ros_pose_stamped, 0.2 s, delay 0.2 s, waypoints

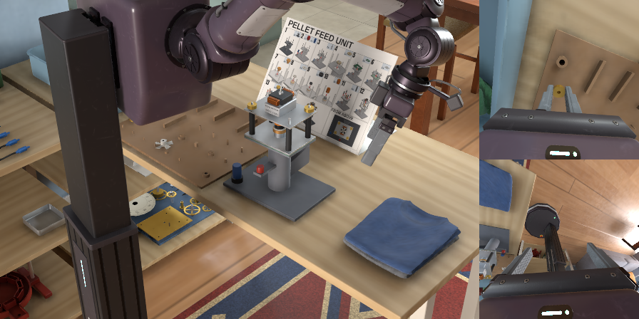R 270 -437 1201, -36 17 -92, -73 -67 16, 110. L 423 597 835, 0 0 -100, 45 -89 0, 23. Base. Camera -538 -1252 1914, 45 70 -55, 84 -55 -1
right_pose: {position: {x: 0.2704, y: -0.4374, z: 1.2008}, orientation: {x: -0.890, y: 0.408, z: 0.205, w: 0.003}}
right_gripper: {position: 0.1100}
left_pose: {position: {x: 0.4229, y: 0.5968, z: 0.8346}, orientation: {x: 0.973, y: 0.230, z: 0.000, w: 0.002}}
left_gripper: {position: 0.0228}
base: {forward: 0.0000, left: 0.0000, turn_left: 0.000}

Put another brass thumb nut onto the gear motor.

right_pose: {position: {x: 0.2709, y: -0.4369, z: 1.2089}, orientation: {x: -0.891, y: 0.405, z: 0.204, w: 0.001}}
left_pose: {position: {x: 0.4235, y: 0.5962, z: 0.8429}, orientation: {x: 0.974, y: 0.226, z: -0.002, w: 0.002}}
left_gripper: {position: 0.0099}
base: {forward: -0.0006, left: -0.0004, turn_left: 0.000}
